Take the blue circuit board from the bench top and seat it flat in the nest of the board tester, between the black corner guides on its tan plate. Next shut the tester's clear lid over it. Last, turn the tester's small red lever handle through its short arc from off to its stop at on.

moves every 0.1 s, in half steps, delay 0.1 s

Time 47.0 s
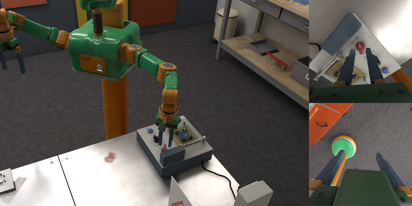C538 R356680528500600500405500531080e350644573 L515722467499600500402499521026e516670517

L495456507
L490454509500500500506
L485458515
L478464521500500500507e507484509
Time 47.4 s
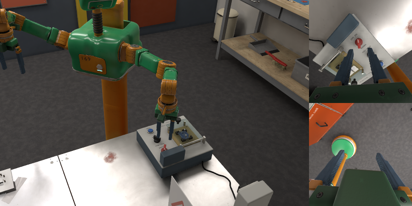C538 R356680528500600500405500531080e350644573 L514712468500600500402500521035e515667517

L472474525
L470484526502500501506
L472490525502500501500
L479494519
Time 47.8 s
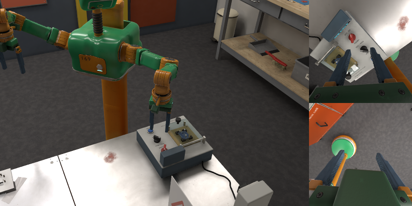C538 R356680528500600500405500531080e350644573 L508707472500600500402500521048e517665520

L486496514
L492498510
L496500505
L498500504500500500503
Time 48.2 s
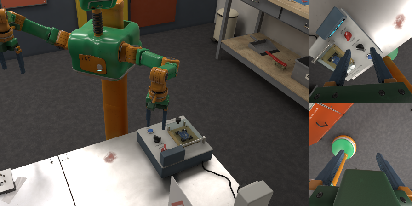C538 R356680528500600500405500531080e350644573 L506706475500600500402500521048e518665521

hold
hold
hold
hold
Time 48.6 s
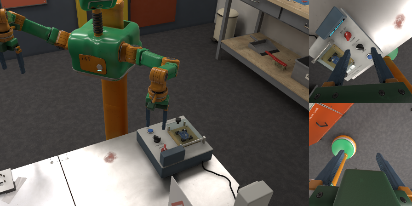C538 R356680528500600500405500531080e350644573 L506706475500600500402500521051e519665521

hold
L499500502
hold
L499500502
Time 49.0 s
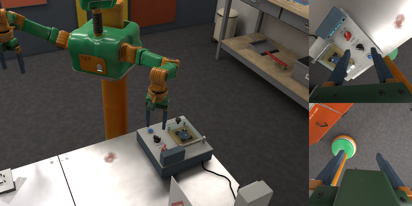C538 R356680528500600500405500531080e350644573 L506706475500600500402500521051e518665521

L499500502
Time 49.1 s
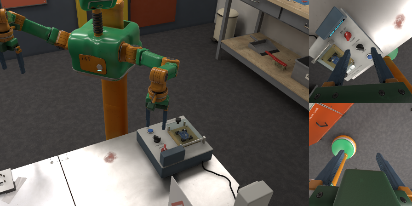C538 R356680528500600500405500531080e350644573 L506706475500600500402500521051e518665521

hold
L499500502
done
